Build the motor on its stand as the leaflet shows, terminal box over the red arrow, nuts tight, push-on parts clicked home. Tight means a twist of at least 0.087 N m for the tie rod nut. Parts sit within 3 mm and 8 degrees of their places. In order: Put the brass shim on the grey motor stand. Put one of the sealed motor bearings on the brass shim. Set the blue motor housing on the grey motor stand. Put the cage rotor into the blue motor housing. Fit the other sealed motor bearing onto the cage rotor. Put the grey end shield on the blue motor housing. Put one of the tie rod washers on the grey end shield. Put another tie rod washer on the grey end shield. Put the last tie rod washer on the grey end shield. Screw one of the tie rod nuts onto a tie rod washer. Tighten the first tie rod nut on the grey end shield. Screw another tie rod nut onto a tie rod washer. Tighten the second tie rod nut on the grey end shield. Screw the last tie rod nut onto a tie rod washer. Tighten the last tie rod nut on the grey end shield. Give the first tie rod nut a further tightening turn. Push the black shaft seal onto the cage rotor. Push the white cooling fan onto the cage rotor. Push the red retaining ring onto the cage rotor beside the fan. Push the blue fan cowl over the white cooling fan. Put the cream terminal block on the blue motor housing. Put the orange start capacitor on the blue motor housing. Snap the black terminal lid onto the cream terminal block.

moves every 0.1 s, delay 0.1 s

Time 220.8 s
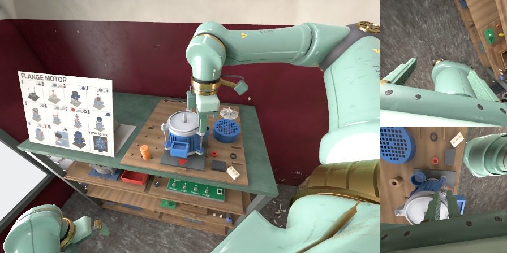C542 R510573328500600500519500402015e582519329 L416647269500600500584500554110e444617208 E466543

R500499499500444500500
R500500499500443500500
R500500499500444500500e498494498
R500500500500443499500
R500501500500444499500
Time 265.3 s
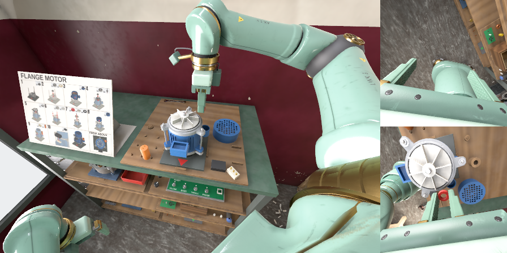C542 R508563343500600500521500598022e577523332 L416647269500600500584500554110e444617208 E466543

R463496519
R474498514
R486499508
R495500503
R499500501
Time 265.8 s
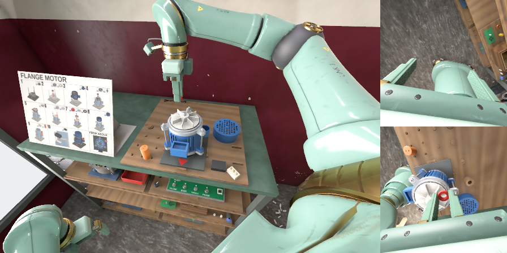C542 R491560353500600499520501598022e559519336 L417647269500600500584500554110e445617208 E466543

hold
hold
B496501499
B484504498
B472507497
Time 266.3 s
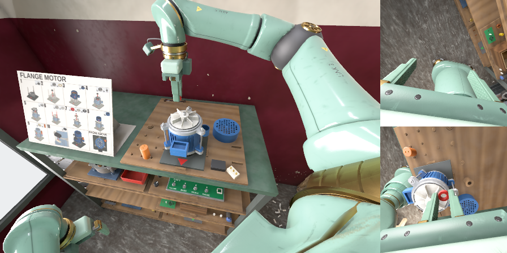C543 R491561353500600499520501598022e559519336 L417647268501600499584500554110e445617208 E466543

B469509497
B475507498
B488503499
hold
hold
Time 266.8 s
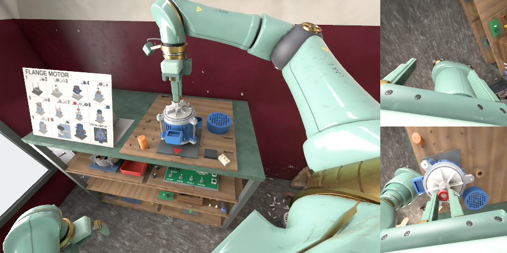C542 R491560353500600500520500598022e559520336 L416647269500600500584500554110e444617208 E466543

hold
hold
hold
hold
R500507500
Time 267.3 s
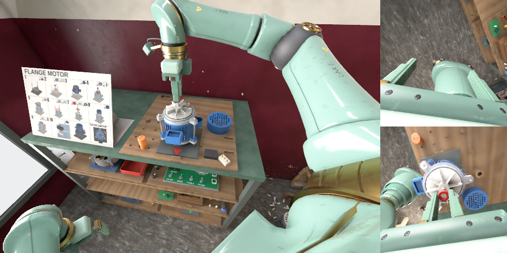C542 R491560353500600500520500598022e559519336 L417647269500600500584500554110e444617208 E466543

R500512500
R500512501
R500509501
R501508499
R501507499
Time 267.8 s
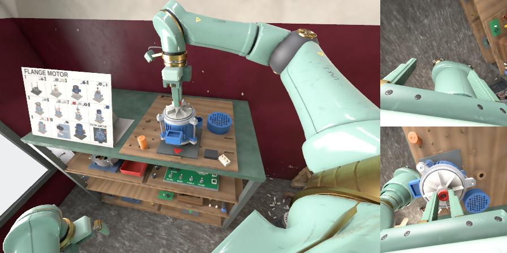C542 R490566353500600500520500598022e559522337 L417647269500600500584500554110e444617208 E466543

R500508500
R500505501
R500504500
hold
hold
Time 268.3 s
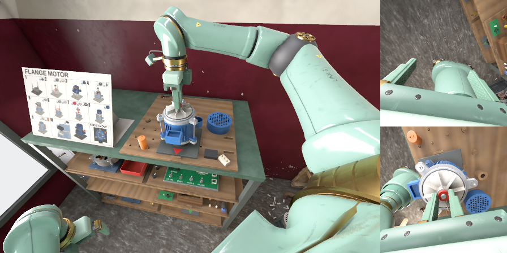C542 R490568353500600500520500598022e560524337 L416647269500600500584500554110e444617208 E466543

R500502501
R500501501500500500515
R500501501500500500509
R500498500
R500488499
R502479499
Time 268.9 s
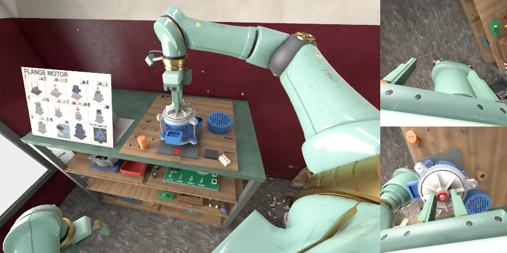C542 R491568353500600500520500598031e560524337 L417647268500600499584500554110e444617208 E466543

R507479502
R515486506
R527498512
R538510516
R544520518
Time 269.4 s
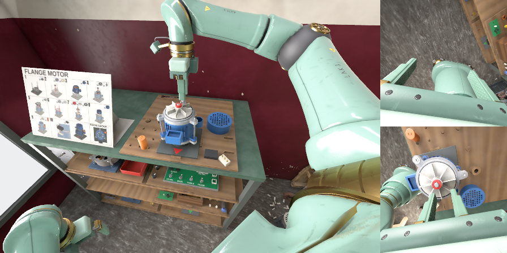C542 R498561356500600500520500598031e565520335 L417647269501600500584500554110e445617208 E466543

R545526519500500500540
R542532518500500500540
R540536516500500499540
R540537516500500499539
R540537517
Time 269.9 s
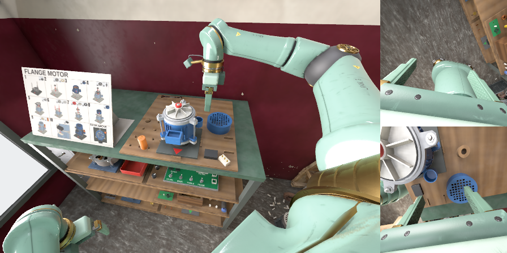C542 R521576366500600499520501598085e583530331 L417647269501600500584500554110e444617208 E466543

R538536516
R535533514
R527525511
R517516507
R508507503
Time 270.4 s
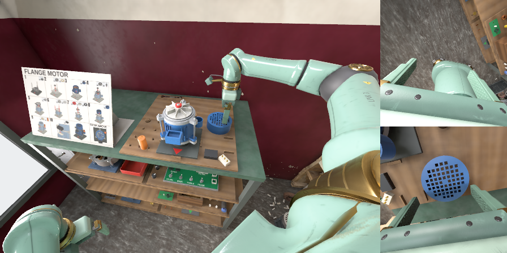C542 R541595374500600499520501598110e594537326 L416647269500600500584500554110e444617208 E466543

hold
hold
R500499500
R501501500
R504509499
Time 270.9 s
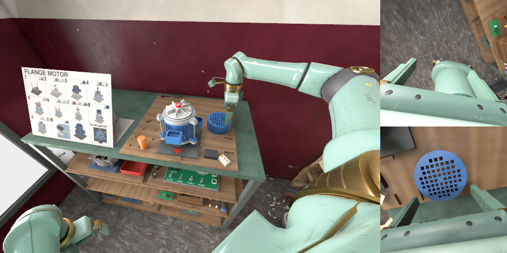C542 R543597375500600500520500598110e595538325 L417647269500600500584500554110e444617208 E466543

R506518498
R504522498
R501521499
R500518499
R500515499
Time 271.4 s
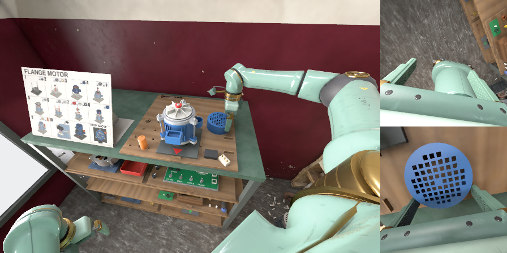C542 R545607374500600499520501598110e595541325 L417647269500600500584500554110e444617208 E466543

R497509500e497499502
R493503501
hold
hold
R500500500501500500485
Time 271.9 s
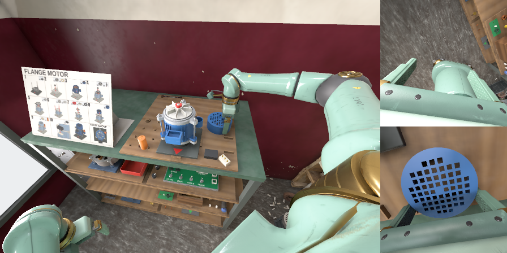C542 R543611375500600499520500598110e594541326 L417647269500600500584500554110e445617208 E466543

hold
hold
hold
R500498500
R500489500
R499478499
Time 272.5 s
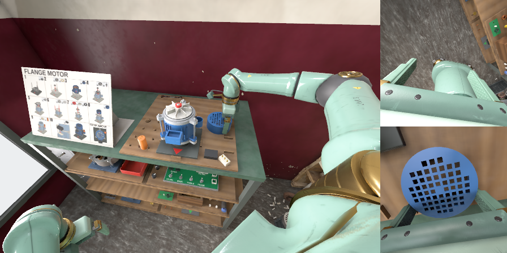C542 R543610375501600500520500598108e594541326 L417647268500600499584500554110e445617208 E466543

R495466496
R490456494
R484452491
R479452489
R477451488
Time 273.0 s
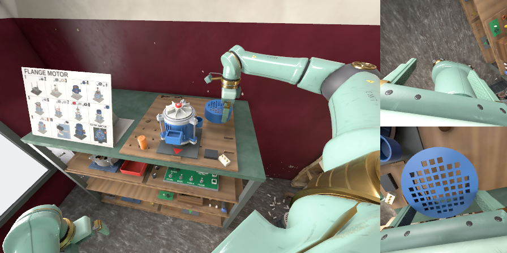C542 R538589372500600501520499598108e594536326 L417647269500600500584500554110e445617208 E466543

R477450487
R476451487
R474453486e481475505
R467462482
R461473479
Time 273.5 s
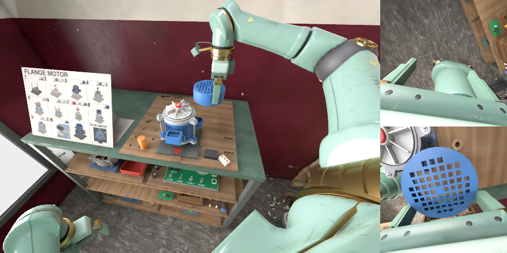C542 R524563365500600500520500598108e585525329 L416647269500600500584500554110e444617208 E466543

R456485477
R455494476
R461504478
R469513482
R483517490
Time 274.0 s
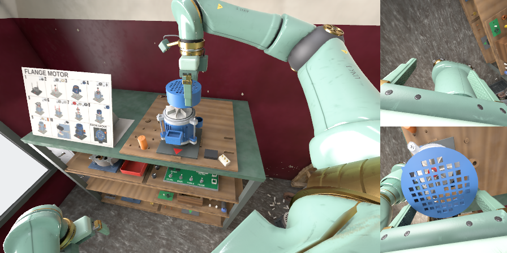C542 R501559353501600500520499598108e569520334 L417647269500600500584500554110e444617208 E466543

R494517497
R499511499
hold
hold
hold
R501504500
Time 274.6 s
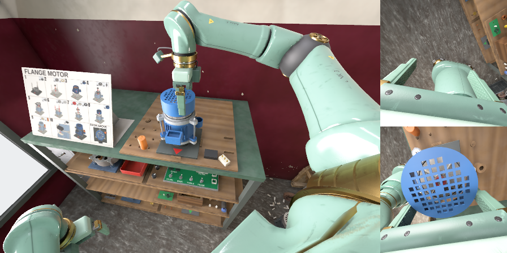C542 R497565352500600500520500598108e566524336 L417647269500600500584500554110e444617208 E466543

R501509499499500501500
R500509499
R500507500
R500506499
R501506499
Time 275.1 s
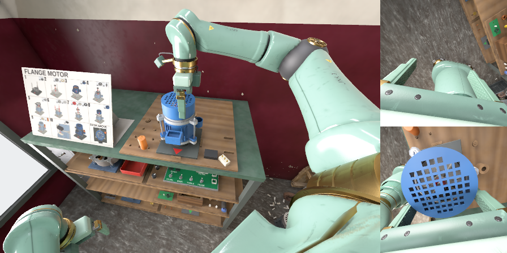C542 R497569352500600499520501598108e567526336 L416647269500600500584500554110e444617208 E466543

R501505500
R500504500
hold
hold
hold
R500501500
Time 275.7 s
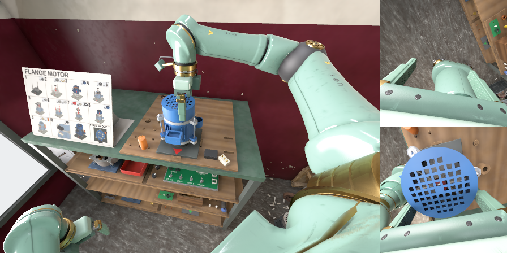C542 R497571352500600500520500598108e567528337 L417647269500600500584500554110e444617208 E466543

R500500500500500500514
hold
R501499500
R506497499
R511493498
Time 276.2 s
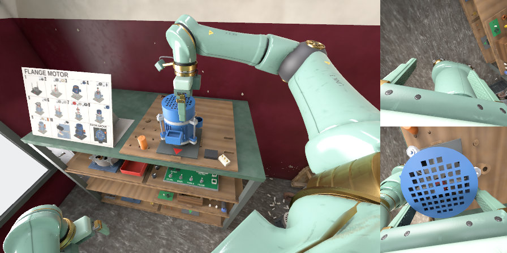C542 R498571352500600500520500598110e567528336 L417647269501600500584500554110e444617208 E466543

R508483498
R503473498
R505470496500497500500
R512474492500493501500
R522490486500487503500
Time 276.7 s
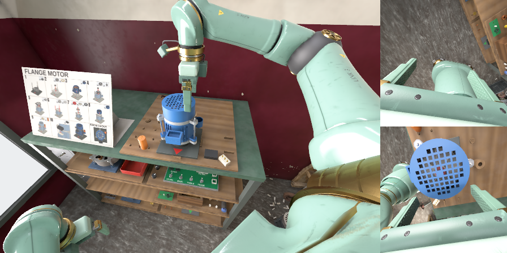C542 R502560350499600500516500599110e570522335 L417647269501600500584500554110e444617208 E466543

R529509481500482503500
R531527480500481503500
R530539481499482503460
R528543481499483503460
R527544482499484503460
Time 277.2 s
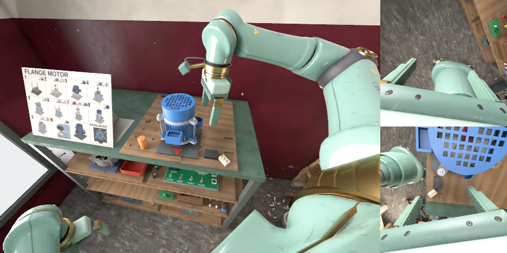C542 R517571340493600499484500599080e588529328 L416647269501600500584500554110e444617208 E466543

R527544482499484503477
R526544482499484503500
R525542483499485502500
R523538485499486502500
R518529488499489502500
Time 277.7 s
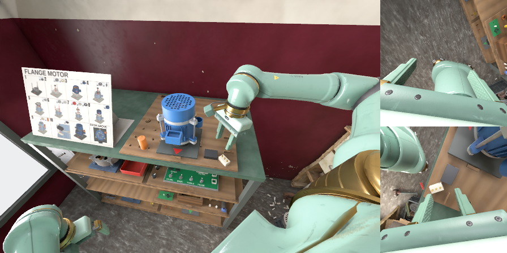C542 R531596330489599495455500589047e606539316 L416647269501600500584500554110e444617208 E466543

R512519492499493501500
R506509496
hold
R500500500
hold
R500501500
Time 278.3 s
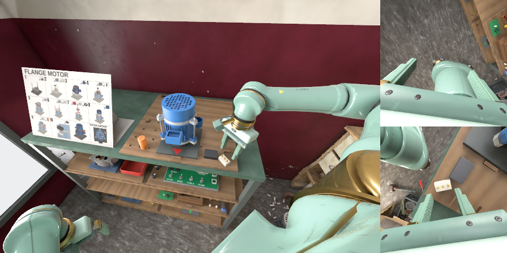C542 R536603327488599493447500585047e611541311 L416647269500600500584500554110e444617208 E466543

R499507499
R498513499
R498516499
R498515498
R499511499
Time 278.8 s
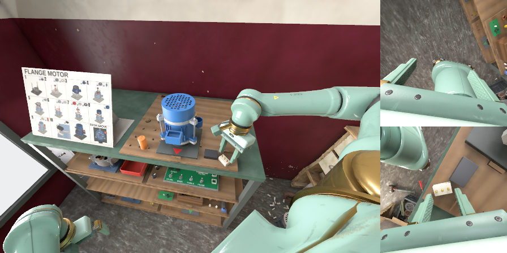C542 R535609327488599493447500585047e610542312 L416647269500600500584500554110e444617208 E466543

R500507499
hold
R500500500500500500481
hold
hold
